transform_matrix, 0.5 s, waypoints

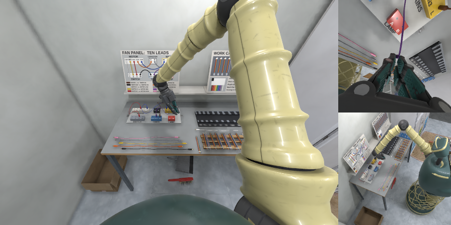R 692 -256 141, -33 -35 -87, 27 -93 27, 8. Base. Head -18 40. Camera 131 -27 638, 73 -24 -64, -31 -95 0
matrix: 0.903 0.268 -0.335 0.692 0.144 -0.925 -0.351 -0.256 -0.404 0.269 -0.874 0.141; gripper: 0.008
base: 0.000 0.000 0.000
head: -0.315 0.699

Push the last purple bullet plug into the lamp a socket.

matrix: 0.985 -0.154 0.082 0.722 -0.140 -0.979 -0.151 -0.241 0.104 0.138 -0.985 0.158; gripper: 0.000
